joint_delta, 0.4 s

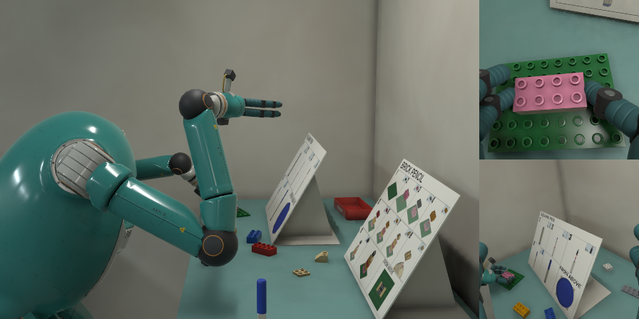R joints 78 31 12 139 64 -88 116, 456 -60 411, 58 81 -7, 80 -58 -12, 126, tips 0 -75 146, 12 74 147, -12 74 147. L joints 0 60 19 138 -155 74 -45, 438 455 32, 69 28 -66, 24 -96 -16, 60, tips 0 29 144, 12 -51 147, -12 -45 147. Torso joints 380. Base. Camera 305 -1627 548, 8 98 -17, 100 -8 -1

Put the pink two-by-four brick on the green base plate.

L497499502500500498499503t500510500i500493499m500493500
